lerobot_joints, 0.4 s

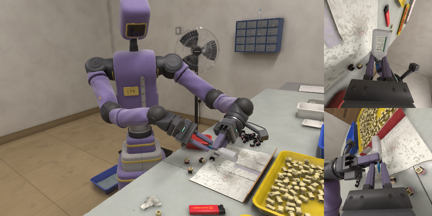R joints 59 -11 -48 63 -134 41 31, 485 202 824, 44 78 -44, 43 -61 -67, 14. L joints 43 44 -14 75 94 -65 -149, 502 228 817, 55 -67 -50, 29 -41 87, 16. Torso joints 230. Camera 1081 12 1139, -95 9 -30, 11 99 -4
{"right_j1.pos": 59.4, "right_j2.pos": -10.9, "right_j3.pos": -48.1, "right_j4.pos": 62.7, "right_j5.pos": -134.2, "right_j6.pos": 41.3, "right_j7.pos": 30.8, "right_grip.pos": 21, "left_j1.pos": 43.2, "left_j2.pos": 44.2, "left_j3.pos": -14.4, "left_j4.pos": 75.2, "left_j5.pos": 93.8, "left_j6.pos": -64.9, "left_j7.pos": -148.7, "left_grip.pos": 24, "t1.pos": 229.7}

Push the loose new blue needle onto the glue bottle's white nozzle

{"right_j1.pos": 57.6, "right_j2.pos": -8.6, "right_j3.pos": -48.0, "right_j4.pos": 67.7, "right_j5.pos": -135.2, "right_j6.pos": 42.9, "right_j7.pos": 32.6, "right_grip.pos": 27, "left_j1.pos": 43.2, "left_j2.pos": 44.2, "left_j3.pos": -14.4, "left_j4.pos": 75.3, "left_j5.pos": 93.7, "left_j6.pos": -64.9, "left_j7.pos": -148.7, "left_grip.pos": 0, "t1.pos": 229.7}
